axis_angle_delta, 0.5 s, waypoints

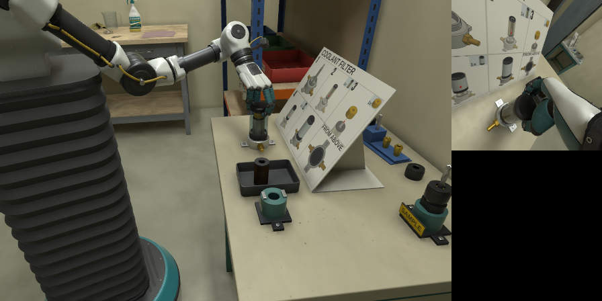R 561 -228 126, 0 -1 -100, 15 -99 1, 47, tips 1 16 123, 27 77 126, 7 78 125, -10 43 56, -22 42 51. Base. Camera 110 -951 491, 36 78 -52, 90 -43 -2

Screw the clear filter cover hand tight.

position: -0.1 0.1 0.2; rotation: 0.28 0.00 -0.96 2.0; gripper: 3.2; thumb: 0.9 0.6 0.0; index: -0.3 -0.3 0.0; middle: -0.2 -0.5 0.0; ring: -0.1 0.0 0.0; little: 0.0 0.0 0.0
base: 0.0 0.0 0.0
